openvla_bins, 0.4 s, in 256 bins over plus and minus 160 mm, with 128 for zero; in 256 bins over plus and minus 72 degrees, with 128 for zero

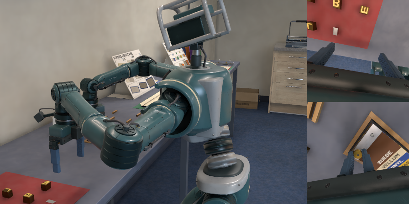R -266 133 1505, 0 96 27, 90 -12 43, 20. L -252 175 1041, -1 96 26, 38 -24 89, 109. Base. Camera 557, 0 -97 -26

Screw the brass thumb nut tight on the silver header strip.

128 128 128 129 179 142 23 128 128 128 128 128 128 253 128 128 128
